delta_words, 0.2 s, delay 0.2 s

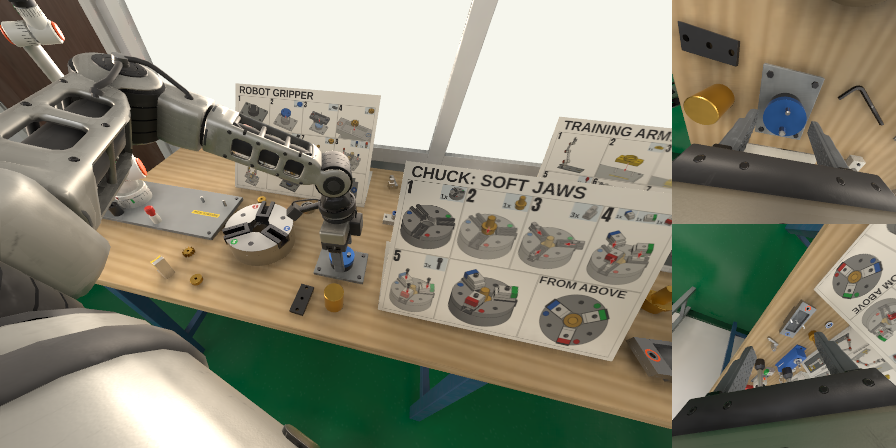R 525 259 6, 25 93 29, -59 -9 80, 82. L 17 449 348, 10 99 -2, 23 -1 97, 70. Base. Head 29 46. Camera 499, 0 72 70, 100 0 0

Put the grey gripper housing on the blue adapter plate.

R right 39 down 77 away 60 tipnear 5 cw 21 tipleft 10 L left 52 up 76 near 5 tipaway 2 ccw 15 tipright 6 B500500500
